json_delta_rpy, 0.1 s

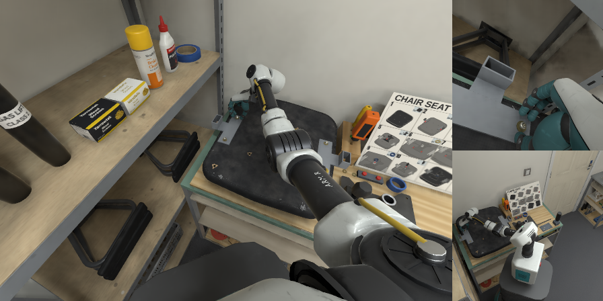R 665 -301 119, 1 6 -100, 79 61 5, 23, tips 15 28 124, 24 65 125, 6 66 125, -10 41 65, -22 40 58. Base. Head -20 50. Camera 74 -30 677, 59 -22 -78, -34 -94 0

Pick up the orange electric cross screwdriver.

{"arm": {"position": {"x": -0.4, "y": -0.6, "z": 3.4}}}
